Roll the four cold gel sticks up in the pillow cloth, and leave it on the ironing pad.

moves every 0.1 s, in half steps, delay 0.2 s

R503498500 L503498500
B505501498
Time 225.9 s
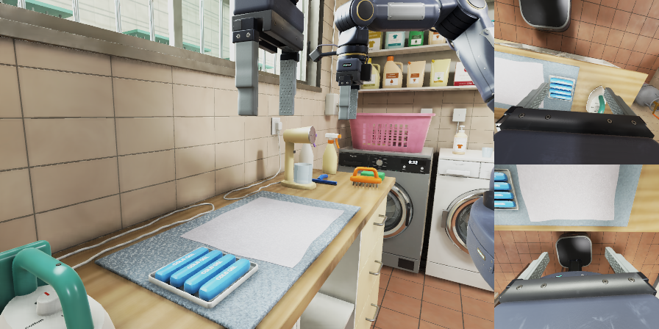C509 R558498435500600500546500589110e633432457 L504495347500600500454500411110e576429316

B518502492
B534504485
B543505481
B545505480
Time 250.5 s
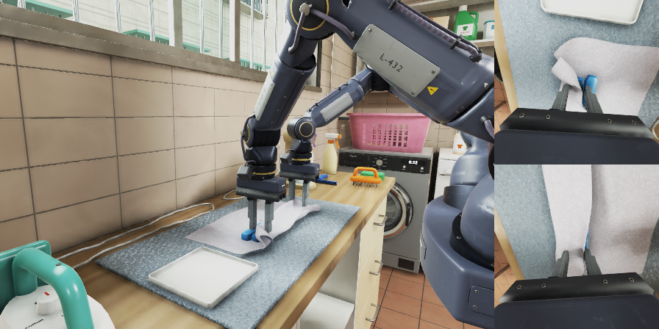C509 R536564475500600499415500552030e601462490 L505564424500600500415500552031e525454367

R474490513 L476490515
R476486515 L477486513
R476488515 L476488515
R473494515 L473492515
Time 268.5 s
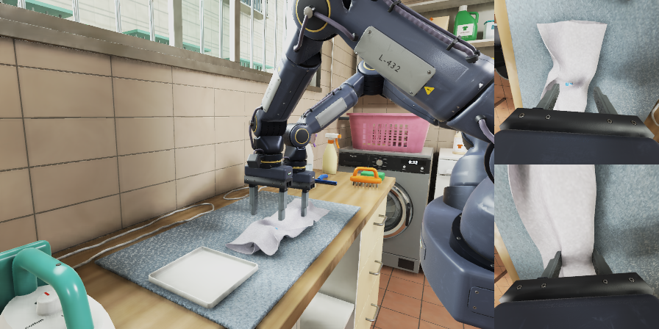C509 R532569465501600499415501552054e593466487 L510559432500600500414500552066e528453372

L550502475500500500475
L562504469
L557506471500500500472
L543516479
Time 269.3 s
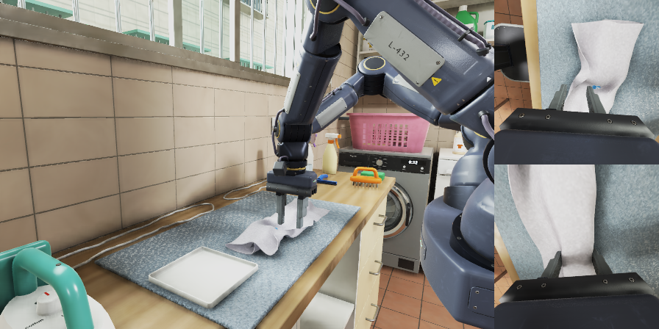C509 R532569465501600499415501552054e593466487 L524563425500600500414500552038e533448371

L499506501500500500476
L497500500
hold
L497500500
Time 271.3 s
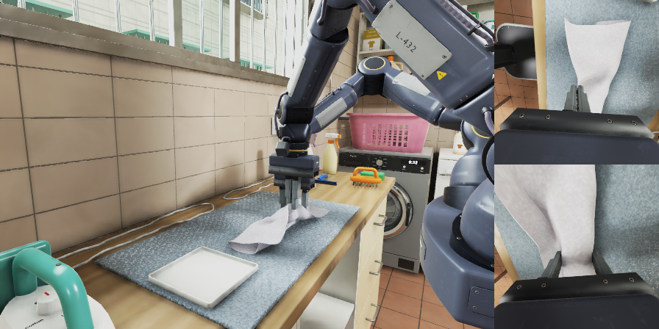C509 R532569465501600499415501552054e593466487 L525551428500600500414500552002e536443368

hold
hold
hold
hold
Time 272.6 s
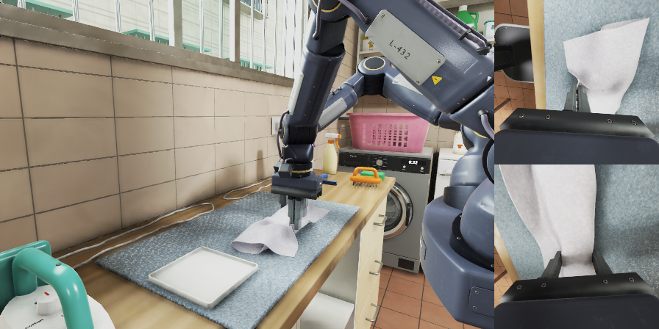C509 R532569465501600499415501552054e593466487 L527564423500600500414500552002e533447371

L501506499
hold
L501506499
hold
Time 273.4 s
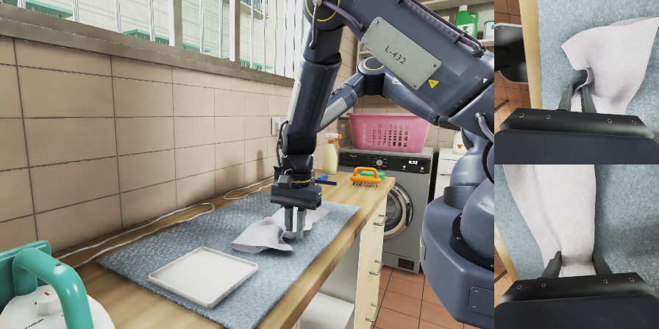C509 R532569465501600499415501552054e593466487 L526569423500600500414500552016e532449373

L532496475e505490490
L532486478e512482486
L527472482500500500503e516476482
L516454491e516472471
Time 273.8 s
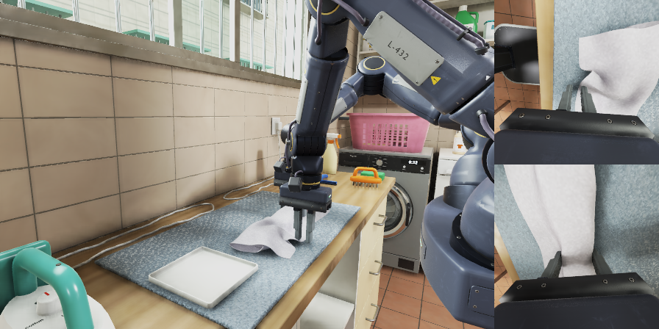C509 R532569465501600499415501552054e593466487 L532569419500600500414500552016e533447372

L500444500499500499529e512476466
L468456519e495496480
L437476538500500500540
L419490546500500500530
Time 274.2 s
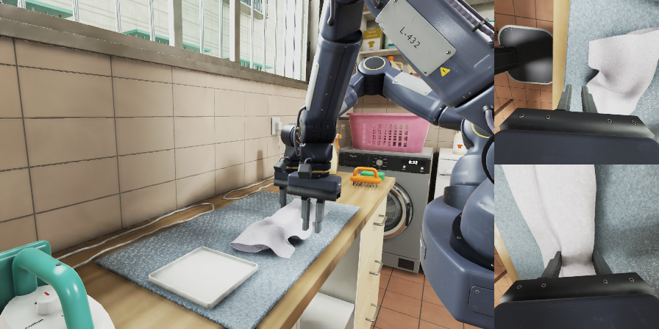C509 R532569465501600499415501552054e593466487 L535560417500600500414500552026e537441366

L418492550500500500533
L425492546
L440494535
L465496519
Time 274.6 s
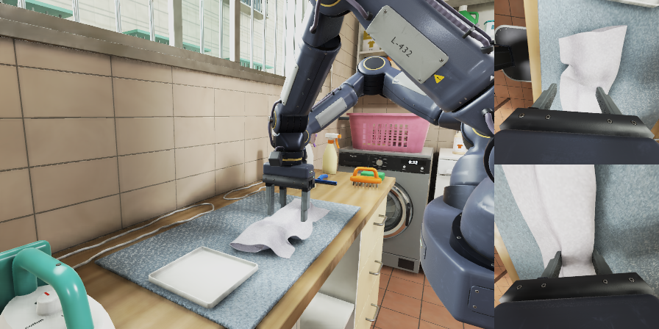C509 R532569465501600499415501552054e593466487 L519556426500600500414500552083e532447368

hold
hold
hold
L503522500
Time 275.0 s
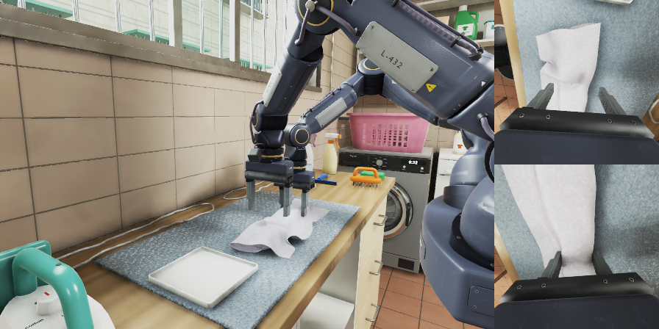C509 R532569465501600499415501552054e593466487 L511556431500600500414501552088e529451371

L503544500
L501546499
L501536499
L501532499
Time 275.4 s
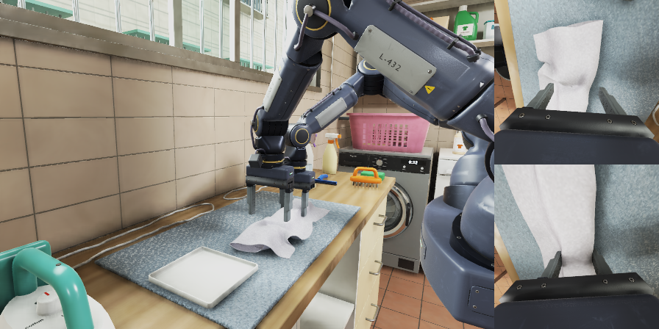C509 R532569465501600499415501552054e593466487 L511560432500600500414500552088e528453372

L501530499500500500465
L501520499
hold
L500500500
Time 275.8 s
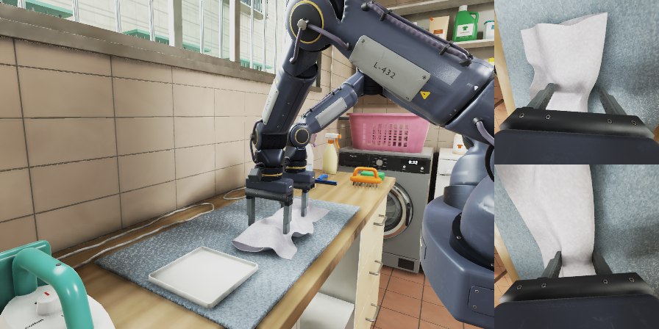C509 R532569465501600499415501552054e593466487 L511568432500600500414500552088e526457375

hold
hold
hold
hold
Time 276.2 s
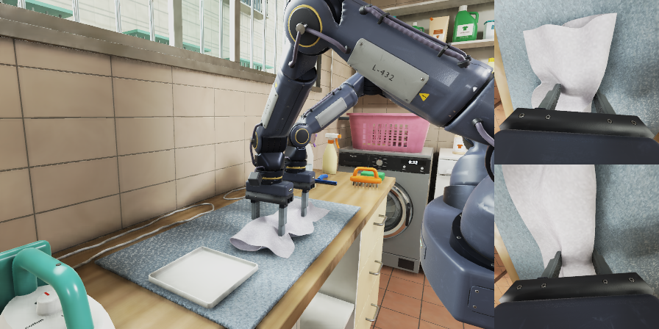C509 R532569465500600499415501552054e593466487 L511569432500600499414501552056e526458375

hold
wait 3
R501498501 L501498499
R500484503 L497484500
R494468505 L493468504
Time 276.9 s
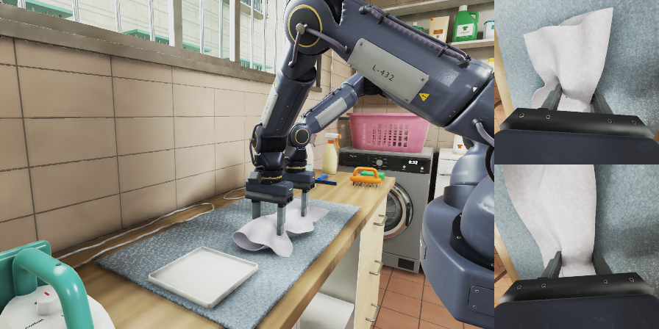C509 R532569465500600499415501552054e593466487 L511569432501600500414501552055e526458375

R486458508 L486460508501500501497
R480458511 L481460512
R473460515 L474462513500500500490
R470462518 L468464516
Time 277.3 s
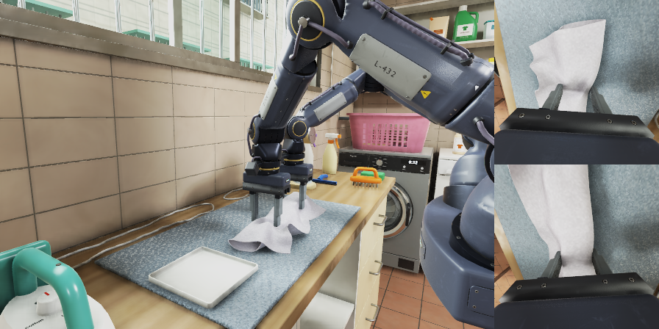C509 R530562467500600500415501552054e594463486 L509562433500600500414500552053e527456374

R467464517 L467466517500500500504
R474472513 L476474515
R489484505 L490486507
L500496500
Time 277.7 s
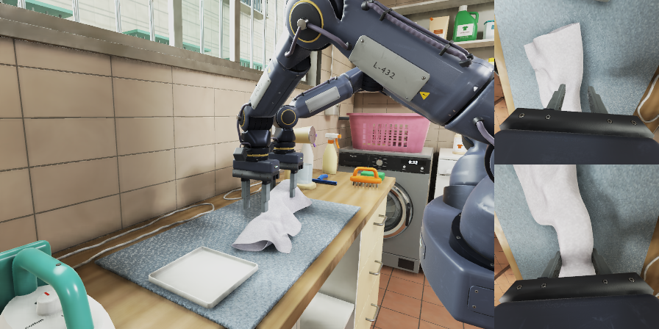C509 R523555471500600500415501552054e593463485 L502555437500600500414500552043e526456374

hold
hold
hold
hold
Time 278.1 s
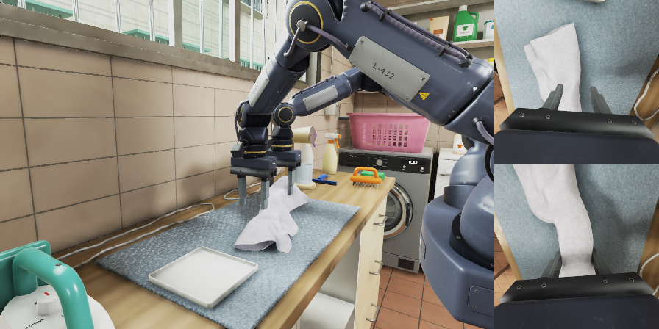C509 R522554471500600500415501552054e593463485 L501554438500600500414500552052e526456374

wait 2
R510514493 L509500495500500500507
R517530489 L514502492500500500519
R522536488 L519502488
R522534488 L522502485500500500530
R522528488 L522502488
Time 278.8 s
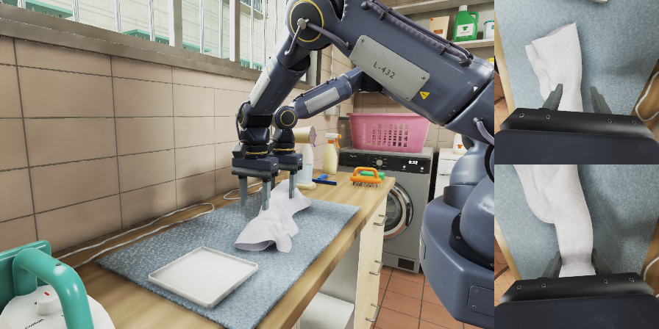C509 R524557470500600500415501552054e593464485 L503555437500600500414500552052e527456374

R519526488 L522502488500500500520
R517524489 L517502489
R517524489 L513500490
R513516493 L507500496
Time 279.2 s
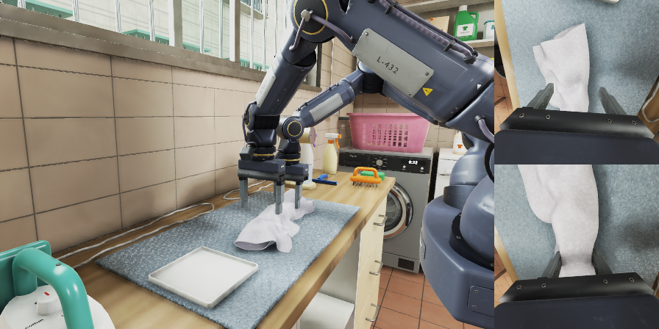C509 R528564468500600500415500552054e593465486 L507555434500600500414500552088e528453372

hold
hold
L501498499
L501502499
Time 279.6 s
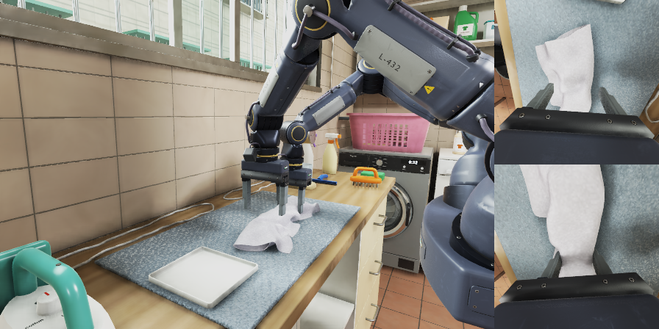C509 R530567467500600500415500552054e592465486 L508556433500600500414500552088e528453372

L500520500
L499540501
L499544501
L500536500
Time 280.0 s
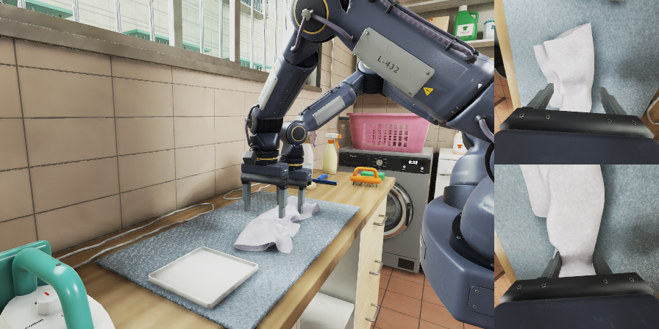C509 R530567467500600500415500552054e592465486 L508559433500600500414500552088e528453372

L501532499
L501530499501500501497
R506504497 L501518499
R506502497 L501508499
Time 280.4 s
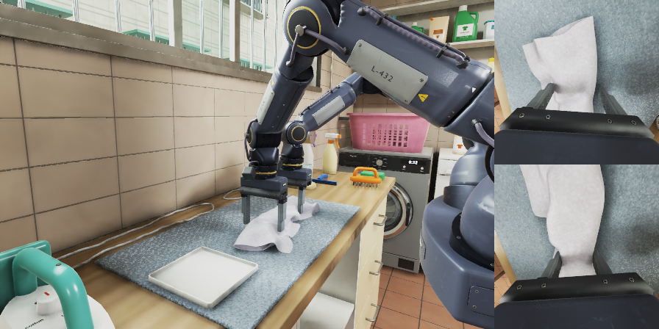C509 R530567467500600500415500552054e592465486 L508567434500600500414500552088e526458375

L500502500500500500497
R504502499
L500500500501500501497
hold
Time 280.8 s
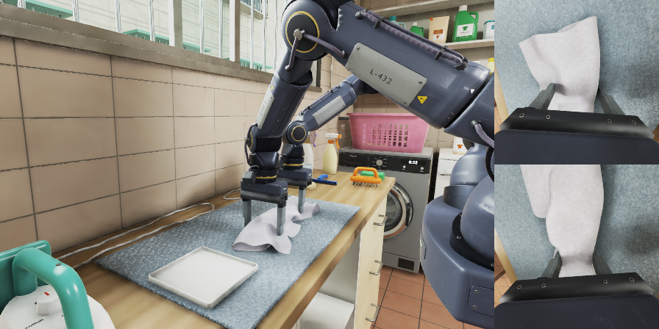C509 R530567467500600500415500552054e593465486 L508569434501600499414501552082e525459376

L500498500501500501497
hold
L500500500501500501497
hold
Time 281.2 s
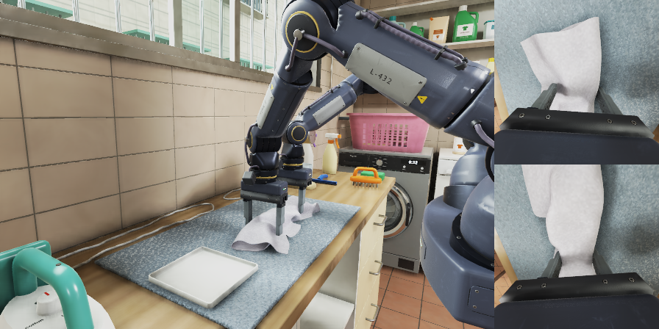C509 R530567467500600500415500552054e593465486 L508569433501600500414501552077e525459376

L500500500501500501497
hold
L500500500501500501497
hold
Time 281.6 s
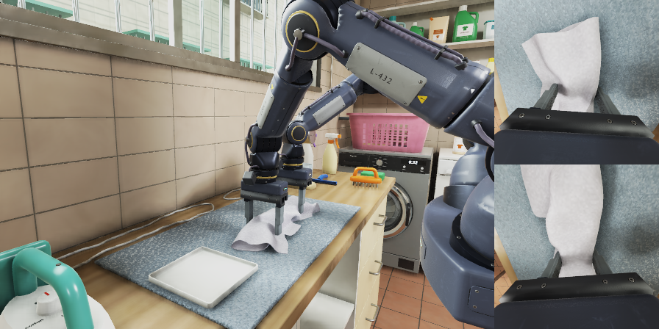C509 R530567467500600500415500552054e593465486 L508569434500600500414500552072e525459376

L500500500500500500497
hold
L500500500501500501497
hold
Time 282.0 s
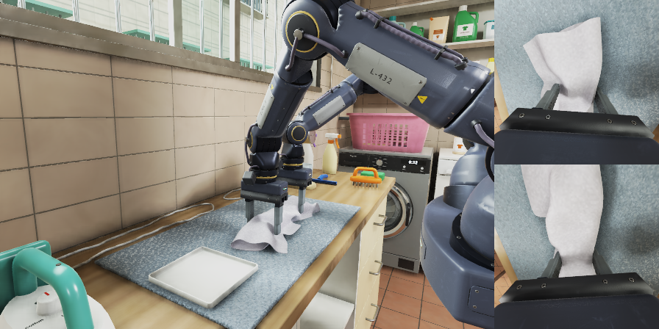C509 R530567467500600500415500552054e593465486 L508569434501600500414501552067e525459376

L499500499501500501497
hold
L500500500500500500497
hold
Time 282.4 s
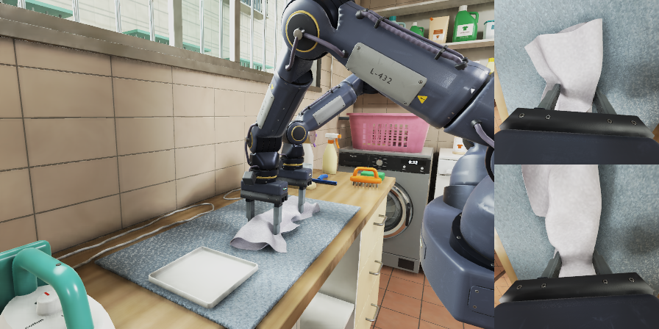C509 R530567467500600500415500552054e593465486 L508569433500600500414500552063e525459376

L500500500501500501497
hold
L500500500501502501497
hold
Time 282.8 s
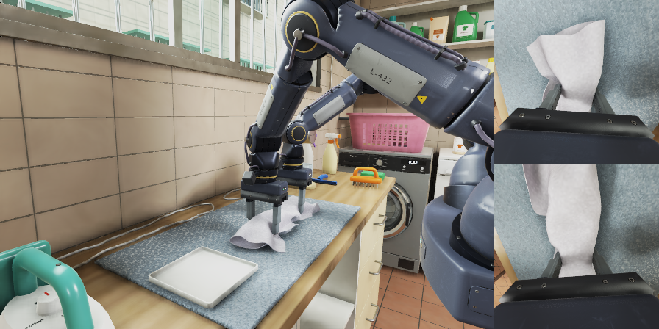C509 R530567467500600500415500552054e593465486 L508569434500600500414500552059e525459376

L500500500500500500497
hold
hold
L500498500501500501495
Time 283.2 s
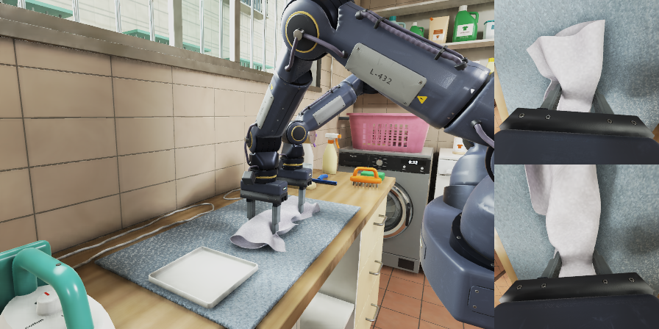C509 R530567467500600500415500552054e593465486 L508569434501600500415501552056e525459376

hold
L500498500
hold
hold
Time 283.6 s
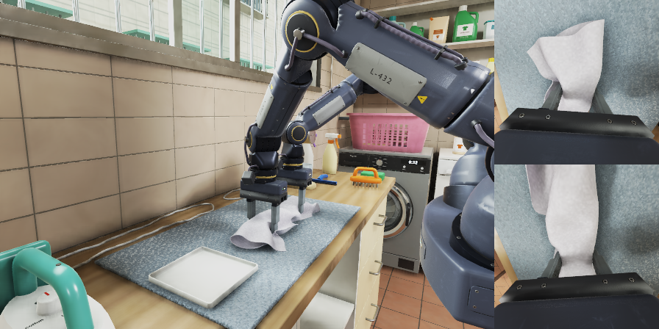C509 R530567467500600500415500552054e593465486 L508569434501600500415500552053e525459376

L501500499500500500497
hold
L503500500500500500497
hold
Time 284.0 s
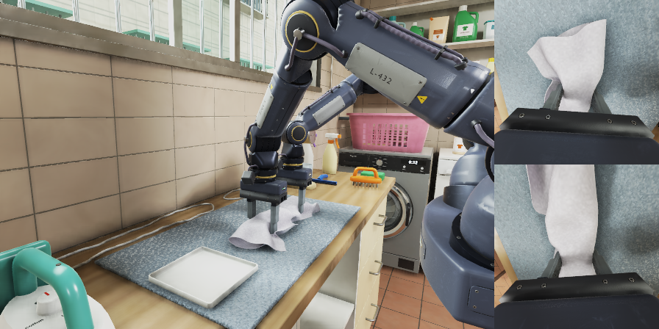C509 R530567467500600500415500552054e593465486 L508569434501600500415501552051e525459376

L501500499501500501497
hold
L501500499500500500497
hold
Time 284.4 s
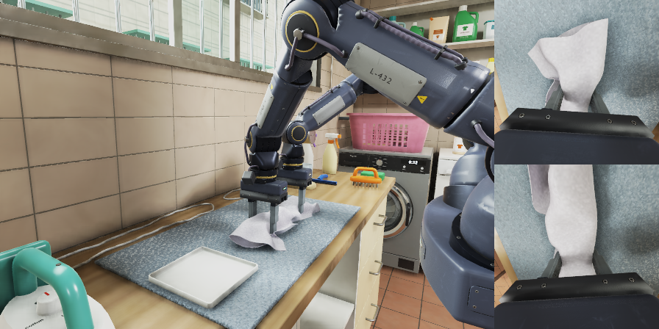C509 R530567467500600500415500552054e593465486 L508569434500600500415500552046e525459376

L501500499500500500497
hold
L501500499499500501497
hold
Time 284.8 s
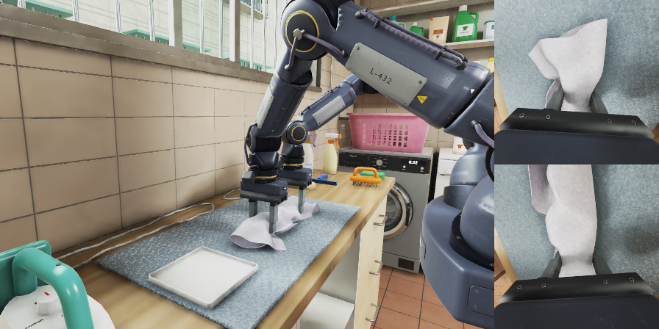C509 R530567467500600500415500552054e593465486 L508569434501600500415500552043e525459376

R503500500500500500497 L500496500500500500497
R499488501 L499484501
R493474504 L494472503
R486466508 L491466505501500501497
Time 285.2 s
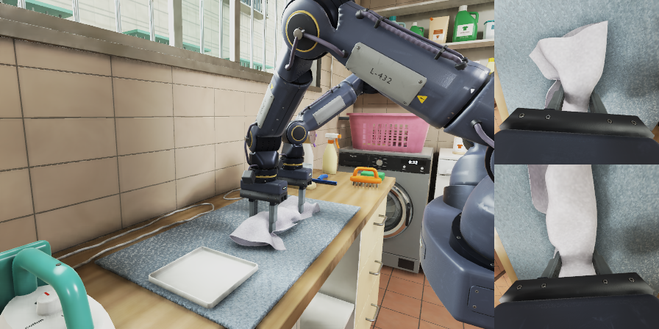C509 R530567467500600500415500552054e593465486 L508568434500600500415501552041e525459376

R480466511 L486466508
R476470512500500500497 L480464511500500500497
R478476512 L480470511
R490488507500500500497 L490484507
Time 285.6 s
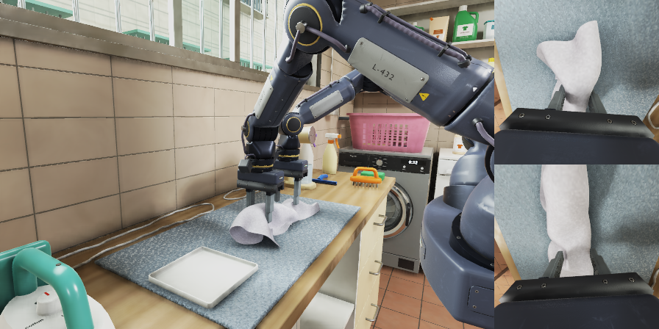C509 R526560469500600500415500552048e593463485 L505561435500600500415500552039e526457375

R499496501
hold
hold
hold
R503492497500500500514 L501484499
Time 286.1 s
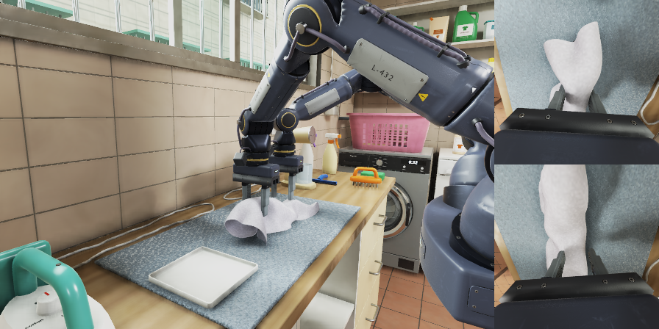C509 R524558471500600500415500552045e592463485 L503559437500600500415500552039e526457375

R504484493500500500533 L500470500
R505480490 L500464500
R503480492501500501540 L500466500
R503482494501500501527 L499466499
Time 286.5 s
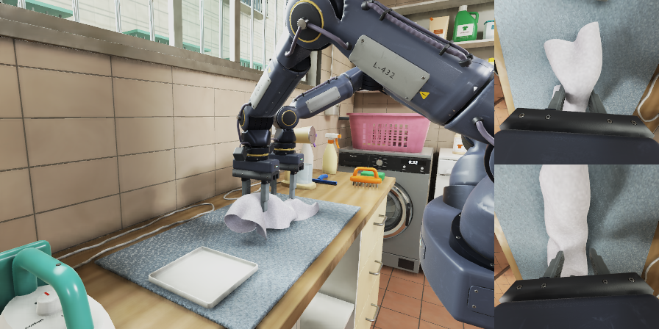C509 R524556470500600500415500552056e593463485 L503555437500600500415500552039e527456374

R503486494 L499466499
R503492494 L501480499
hold
L501498499
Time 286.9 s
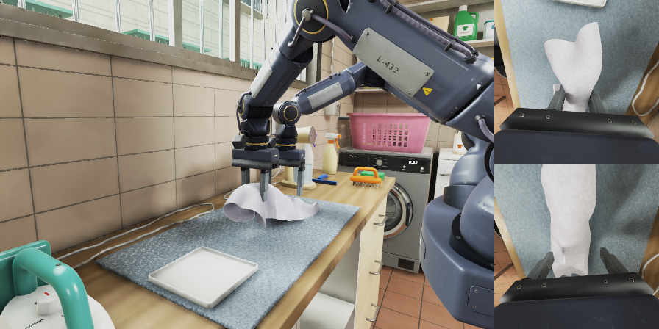C509 R525553469500600500415500552091e594460484 L502548437500600500415500552039e528453372

hold
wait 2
R501502499499500501497
R506514500487500507500
R510528502477500513500
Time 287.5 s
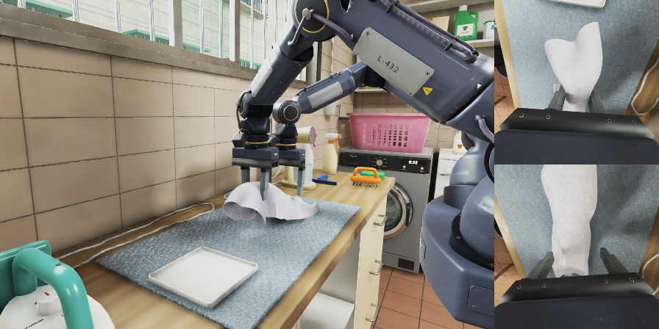C509 R525553469500600500415500552091e594460484 L502548437500600500415500552039e528453372

R511534500476500515500
R509534497478500512497
R503532494487500507497
R500530494497500503500
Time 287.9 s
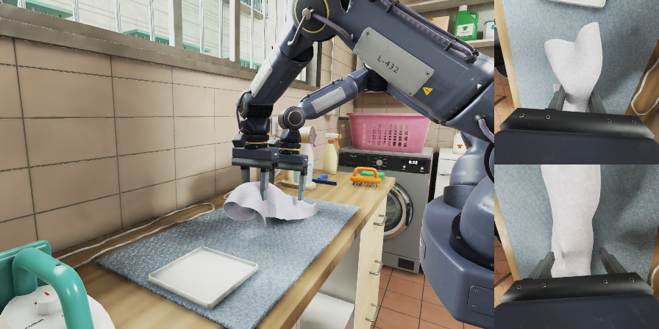C509 R526558469492599488415500552088e599464490 L502548437500600500415500552039e528453372

R499530493
R497528491500500500497
R499518496
R500508497500500500497
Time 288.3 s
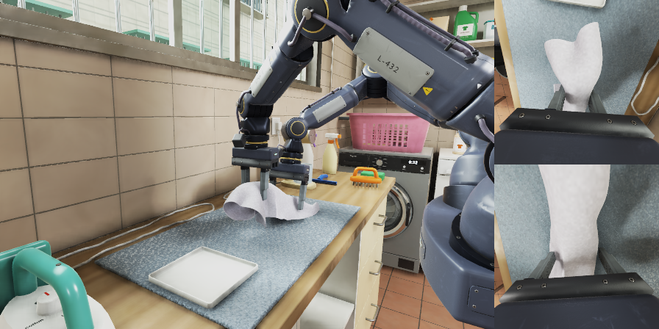C509 R526565468489598482415500552085e599468493 L502548437500600500415500552039e528453372

hold
R501498499501500501497
hold
R501498499500500500497
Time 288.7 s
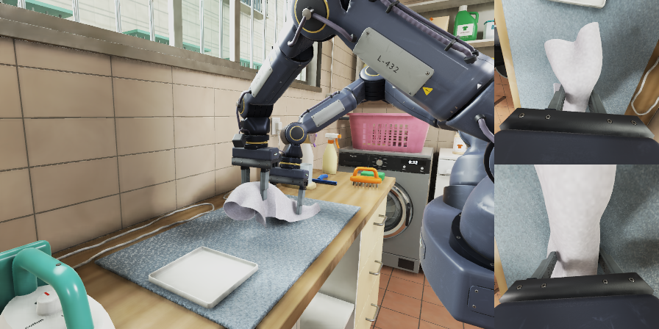C509 R526568467489598482415500552079e598470493 L502548437500600500415500552039e528453372

hold
R501498499500500500497
hold
R501498499500500500497
